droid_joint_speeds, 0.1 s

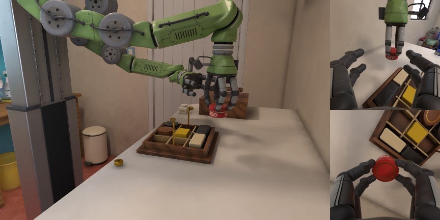R joints -15 50 17 37 132 131 18, 662 -36 165, -1 0 -100, -64 77 0, 39, tips 19 -26 147, 18 28 146, -18 30 146, -18 -28 146. L joints 9 -37 86 31 107 -64 10, 598 75 194, 69 -71 -10, -72 -70 0, 85, tips 18 50 147, 18 -50 147, -18 -50 147, -18 51 146. Torso joints 837. Base. Camera 763 -740 333, -36 90 -26, 93 37 0

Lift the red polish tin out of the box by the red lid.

[0.00, 0.00, 0.00, 0.00, 0.00, 0.00, 0.00, 0.81, 0.000, 0.000, 0.000, 0.000, 0.000, 0.000, 0.000, 0.000, 0.000, 0.000, 0.000, 0.000, -0.07, -0.01, 0.04, -0.04, -0.20, -0.07, 0.11, 0.33, 0.000, 0.000, 0.000, 0.000, 0.000, 0.000, 0.000, 0.000, 0.000, 0.000, 0.000, 0.000, 0.000, 0.000, 0.000, 0.00]
